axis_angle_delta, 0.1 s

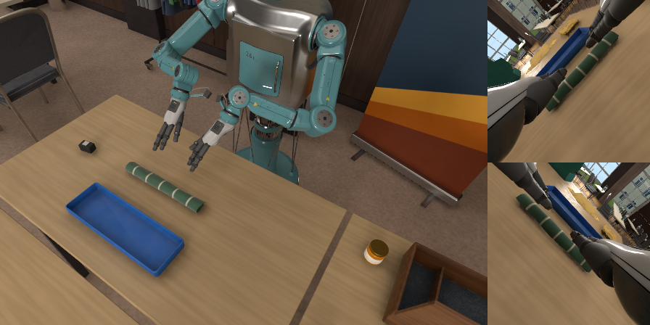R 550 -85 915, 3 0 -100, 99 10 3, 30, tips 55 104 75, 26 144 97, 4 154 102. L 550 78 916, 4 0 -100, -99 11 -4, 29, tips 56 -104 74, 27 -143 97, 4 -154 102. Base. Camera 1121 553 1691, -58 -35 -74, -56 83 4

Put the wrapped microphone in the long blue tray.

right position: 0.0 0.0 0.0; gripper: 3.0; thumb: 0.0 0.0 0.0; index: 0.0 0.0 0.0; middle: 0.0 0.0 0.0
left position: 0.0 0.0 0.0; gripper: 2.9; thumb: 0.0 0.0 0.0; index: 0.0 0.0 0.0; middle: 0.0 0.0 0.0
base: 0.5 0.0 0.0
